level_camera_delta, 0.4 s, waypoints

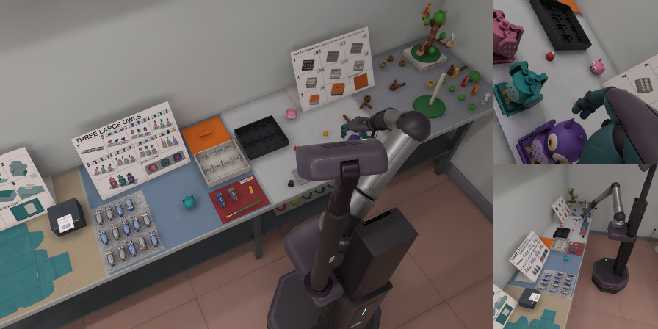R 399 1410 1134, 3 100 9, -84 -2 54, 75, tips 15 1 124, 23 92 126, 7 92 125, -10 40 65, -21 39 59. Base. Camera 1526, -4 81 58, 100 5 0

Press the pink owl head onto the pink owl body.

R450464550498510501501t500499500i501500500m500500500r500500500l500500501 B500500500
